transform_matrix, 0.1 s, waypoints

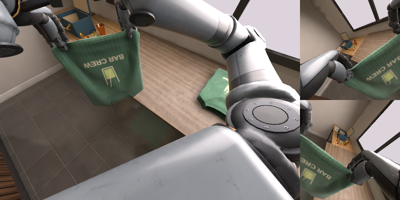R 507 -103 419, 14 0 -99, 99 0 14, 3, tips 15 38 123, 24 57 125, 6 58 124, -13 54 122. L 506 101 418, 14 0 -99, -99 0 -14, 2, tips 17 -44 122, 25 -63 124, 6 -63 125, -14 -59 121. Base. Head -22 58. Camera 112 -26 614, 49 -20 -85, -38 -93 0
right matrix: -0.002 0.990 0.140 0.507 1.000 0.002 0.002 -0.103 0.002 0.140 -0.990 0.419; gripper: 0.003; thumb: 0.015 0.038 0.123; index: 0.024 0.057 0.125; middle: 0.006 0.058 0.124; ring: -0.013 0.054 0.122
left matrix: 0.003 -0.990 0.144 0.506 -1.000 -0.002 0.003 0.101 -0.003 -0.144 -0.990 0.418; gripper: 0.002; thumb: 0.017 -0.044 0.122; index: 0.025 -0.063 0.124; middle: 0.006 -0.063 0.125; ring: -0.014 -0.059 0.121
base: 0.000 0.000 0.000
head: -0.385 1.011

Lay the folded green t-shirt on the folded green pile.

right matrix: -0.002 0.990 0.138 0.510 1.000 0.002 0.002 -0.103 0.002 0.138 -0.990 0.419; gripper: 0.000; thumb: 0.020 0.065 0.111; index: 0.024 0.041 0.118; middle: 0.006 0.050 0.121; ring: -0.013 0.052 0.121
left matrix: 0.003 -0.990 0.142 0.508 -1.000 -0.003 0.003 0.101 -0.003 -0.142 -0.990 0.419; gripper: 0.000; thumb: 0.021 -0.068 0.110; index: 0.024 -0.050 0.119; middle: 0.006 -0.054 0.122
base: -0.049 0.000 -0.010
head: -0.379 1.011
